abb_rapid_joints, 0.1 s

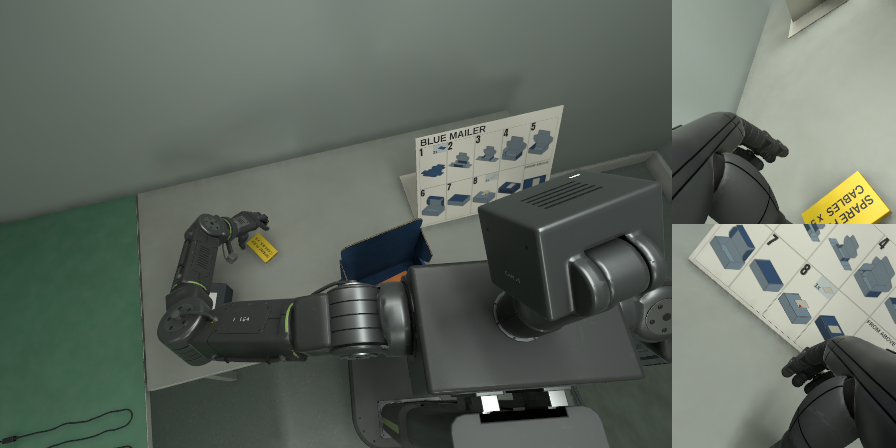R joints -50 49 1 121 21 -22 24, 274 -301 882, 7 10 -99, 97 21 9, 76, tips 13 -5 105, 18 84 105, 4 84 105, -10 84 102, -23 83 88. L joints -1 70 -23 78 115 -46 -78, 403 459 912, 0 0 -100, -66 75 0, 74, tips 13 5 104, 18 -80 107, 4 -84 105, -10 -84 102, -23 -83 88. Torso joints 886. Base. Camera -35 228 1947, 40 0 -92, -7 -100 -3
T_ROB_R: MoveAbsJ [-50.4,49.0,1.3,121.1,21.4,-22.4,23.8], vmax, fine, tool0;
T_ROB_R: g_MoveTo 76.3;
T_ROB_R: Set_thumb [12.9,-4.9,104.8];
T_ROB_R: Set_index [18.2,84.0,105.0];
T_ROB_R: Set_middle [3.6,84.0,105.4];
T_ROB_R: Set_ring [-10.5,83.8,102.4];
T_ROB_R: Set_little [-23.3,83.4,88.2];
T_ROB_L: MoveAbsJ [-1.2,69.8,-23.5,77.9,114.9,-46.2,-77.5], vmax, fine, tool0;
T_ROB_L: g_MoveTo 74.5;
T_ROB_L: Set_thumb [13.0,4.9,104.1];
T_ROB_L: Set_index [17.7,-80.1,106.8];
T_ROB_L: Set_middle [3.7,-84.2,105.2];
T_ROB_L: Set_ring [-10.5,-83.8,102.4];
T_ROB_L: Set_little [-22.8,-83.5,88.0];
Set_torso [886.3];
Set_base [0.0,0.0,0.0];

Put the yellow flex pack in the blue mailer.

T_ROB_R: g_MoveTo 76.0;
T_ROB_R: Set_thumb [12.8,-4.9,104.8];
T_ROB_R: Set_index [18.2,84.3,105.1];
T_ROB_R: Set_middle [2.8,83.7,105.5];
T_ROB_R: Set_ring [-10.4,83.5,102.4];
T_ROB_R: Set_little [-23.2,83.1,88.6];
T_ROB_L: MoveAbsJ [0.3,67.0,-24.4,74.9,113.6,-46.7,-79.2], vmax, fine, tool0;
T_ROB_L: g_MoveTo 72.7;
T_ROB_L: Set_thumb [13.0,1.9,104.1];
T_ROB_L: Set_index [17.7,-85.1,104.8];
T_ROB_L: Set_middle [3.7,-82.2,105.1];
T_ROB_L: Set_ring [-10.4,-83.7,102.4];
T_ROB_L: Set_little [-23.8,-85.5,87.0];
Set_base [-0.1,-0.1,0.0];
